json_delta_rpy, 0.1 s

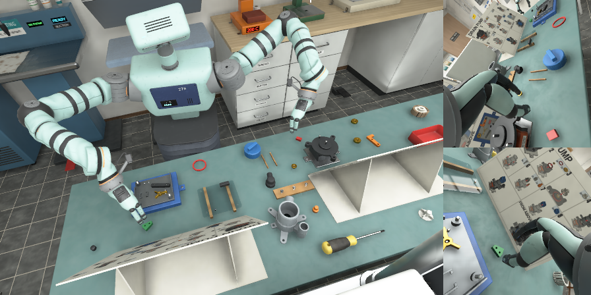R 603 -115 85, -1 0 -100, 82 57 -1, 40, tips 13 13 104, 18 66 105, 4 66 105. L 344 441 108, 1 -1 -100, -84 55 -1, 16, tips 13 -18 104, 13 -57 105, 5 -36 62. Base. Camera 973 164 738, -67 0 -74, 9 99 -8

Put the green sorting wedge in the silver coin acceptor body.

{"right": {"position": {"x": 1.7, "y": 2.2, "z": -8.8}, "rotation": {"roll": 0.0, "pitch": -0.2, "yaw": 0.5}}, "left": {"position": {"x": -8.8, "y": 10.7, "z": -12.9}, "rotation": {"roll": 0.0, "pitch": -0.1, "yaw": -1.7}, "thumb": {"thumb_x": 0.3, "thumb_y": 3.0, "thumb_z": 1.1}, "index": {"index_x": 0.2, "index_y": -5.3, "index_z": -0.2}, "middle": {"middle_x": 0.0, "middle_y": 0.1, "middle_z": 1.6}}}
